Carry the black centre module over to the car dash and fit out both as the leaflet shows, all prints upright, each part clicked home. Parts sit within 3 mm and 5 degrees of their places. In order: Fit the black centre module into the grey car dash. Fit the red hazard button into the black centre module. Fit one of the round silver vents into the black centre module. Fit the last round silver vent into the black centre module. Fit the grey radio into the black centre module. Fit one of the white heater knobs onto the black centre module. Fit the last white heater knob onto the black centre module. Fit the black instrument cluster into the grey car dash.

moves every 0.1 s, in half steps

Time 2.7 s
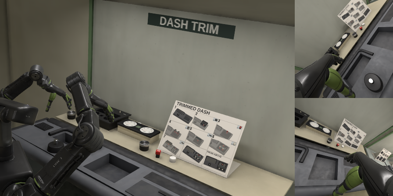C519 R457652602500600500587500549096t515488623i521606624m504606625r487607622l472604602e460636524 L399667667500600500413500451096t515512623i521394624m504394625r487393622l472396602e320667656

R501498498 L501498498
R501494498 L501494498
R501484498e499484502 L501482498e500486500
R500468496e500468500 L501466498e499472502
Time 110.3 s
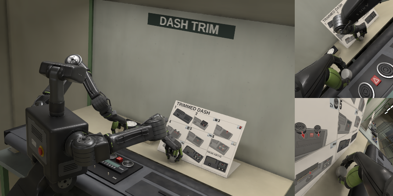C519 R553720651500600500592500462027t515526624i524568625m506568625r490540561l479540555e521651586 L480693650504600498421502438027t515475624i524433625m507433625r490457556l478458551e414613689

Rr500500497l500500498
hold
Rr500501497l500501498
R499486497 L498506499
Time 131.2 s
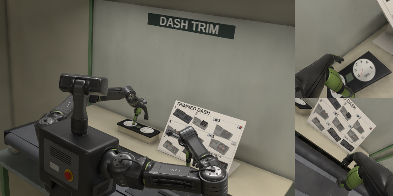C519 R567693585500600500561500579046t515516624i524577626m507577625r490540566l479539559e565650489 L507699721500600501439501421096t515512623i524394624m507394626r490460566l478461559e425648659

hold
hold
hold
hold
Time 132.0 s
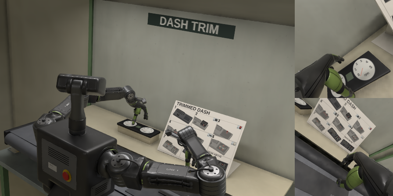C519 R566693585500600500561500579046t515516624i524577626m507577625r490540566l479539559e565650489 L506699720501600501439501421096t515512623i524394624m507394626r490460566l478461559e426648659

L496498499
hold
hold
hold
hold
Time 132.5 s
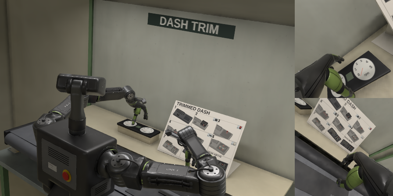C519 R566693585500600500561500579046t515516624i524577626m507577625r490540566l479539559e565650489 L506699720501600501439501421096t515512623i524394624m507394626r490460566l478461559e426648659

hold
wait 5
Lt500503499i499496498m499498499r500500501
Lt499511495i499487493m499491495r499501512l501501507
Lt499517491i498478486m498487492r497477541l499494528
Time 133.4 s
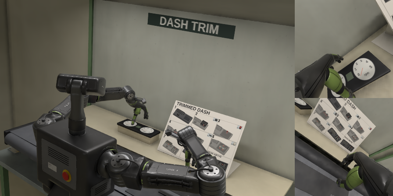C519 R566693585500600500561500579046t515516624i524577626m507577625r490540566l479539559e565650489 L506699720501600501439501421096t514519620i523386620m506388623r490461574l479462564e426648659

Lt502519487i498482486m498481486r495435545l494461544
Lt499513490m498487490r498412521l490421522
Lt500506493i499496495m499490491l490426497
Lt500503496m500495496l497455479
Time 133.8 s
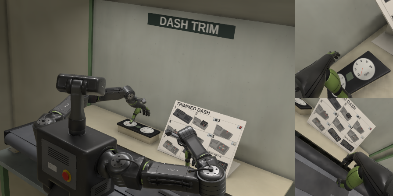C519 R566693585500600500561500579046t515516624i524577626m507577625r490540566l479539559e565650489 L506699720501600501439501421096t514535608i521371608m504372610r487374607l468384593e426648659

Lr501491495l500485486
L498500499t500497503i500505505m500505504r500503503l504502502
L499512497t500489509i500510509m500510509r500509508l502503503
L499528497t500494505i500502501m500501500r500505505
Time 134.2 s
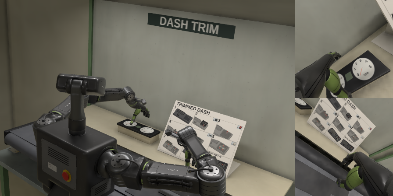C519 R566693585500600500561500579046t515516624i524577626m507577625r490540566l479539559e565650489 L506701720501600501439501421096t515530613i521377614m504377615r487377611l471381590e426649659

L496542499t500499500i500505503m500503502r500503503l501503503
L496546500501498498500t500496503i500506504m500505504r500505504l501508508
L496540500t500491506i500510508m500511509r500506504
L496526499t500491506i500504503m500505504r500506504l500504504
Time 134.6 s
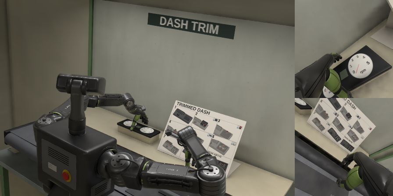C519 R566693585500600500561500579046t515516624i524577626m507577625r490540566l479539559e565650489 L506710721502600501439502421096t515524617i521384618m504383620r487382615l472388597e426653660

L498510499t500494503i500505503m500505503r500505503l500502501
L498500499t500493503i500507503m500504501
Lt500505497i500502502m500503502
Lt500499501i500505503m500507504r500507504l500504502
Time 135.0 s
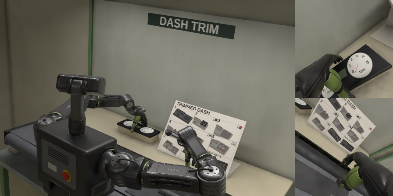C519 R566693585500600500561500579046t515516624i524577626m507577625r490540566l479539559e565650489 L506711721502600501439502421096t515521618i521388621m504387622r487386618l473392600e426654660

Lt500493504i500510504m500511504r500512504l500512507
Li500513504m500512503r500512503
Lt500489504i500510502m500511501r500510501l499505502
Lt500487502i500495498m500506500r500506500l500503501
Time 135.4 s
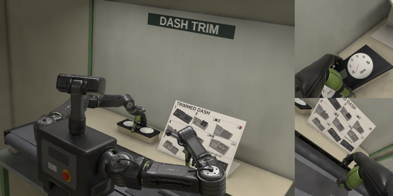C519 R566693585500600500561500579046t515516624i524577626m507577625r490540566l479539559e565650489 L506711721502600501439502421096t515513623i521399624m504399625r487399621l472405607e426654660

Lt500490503i500507502m500502501r500502501l500501500
Lt501477505i500516503m500506501r500504501
Lt501463504i499524503m500512501r500507501
Lt501459503
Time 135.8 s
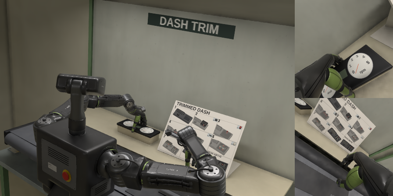C519 R566693585500600500561500579046t515516624i524577626m507577625r490540566l479539559e565650489 L506711721502600501439502421096t515512623i521399625m504399626r487399621l473408608e426654660

Lt501458503i499523502m500512500l499497499
Lt501459503m500513500r501507501
Lt501460503
hold
L498496499
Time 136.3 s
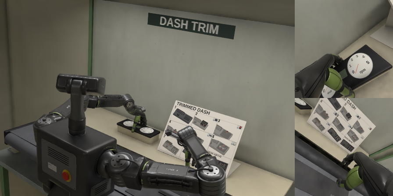C519 R566693585500600500561500579046t515516624i524577626m507577625r490540566l479539559e565650489 L506711721501600501439502421096t515510624i521399625m504399625r487399621l472405607e426654660

L498482499
L495464496
L486434493503500499500
L471412487e463454501
